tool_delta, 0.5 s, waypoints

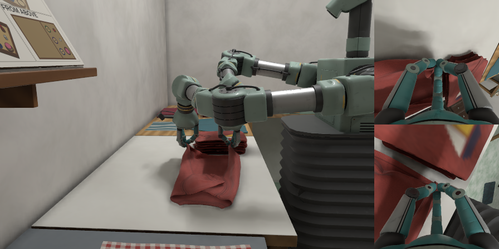R 162 305 1166, 8 88 47, 99 -3 -10, 1, tips 0 -8 148, 6 5 149, -7 5 148. L -12 303 1176, -3 91 42, -44 -39 81, 0, tips 0 7 147, 7 -6 148, -7 0 144. Base. Camera 368, 0 20 98, 100 2 0

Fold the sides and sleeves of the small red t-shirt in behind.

R492475523496503500533t500526483i468481473m531482474 L528501523500509501525t500476484i472518476m524510483 B500500500
